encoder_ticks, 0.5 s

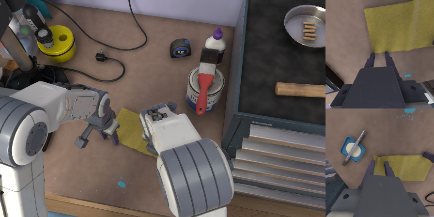R joints -29 20 125 -3 33 -130, 590 -25 30, 4 -1 -100, 33 95 0, 28. L joints -8 21 128 0 30 -8, 607 138 14, 0 0 -100, -28 -96 0, 30. Torso joints 556. Camera 294 -100 924, 44 10 -89, 19 -98 -1
1723,2278,3472,2010,2422,573,28,1955,2288,3508,2048,2395,1955,30,556

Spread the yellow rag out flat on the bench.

1723,2278,3472,2009,2422,573,28,1958,2274,3535,2048,2382,1952,30,556
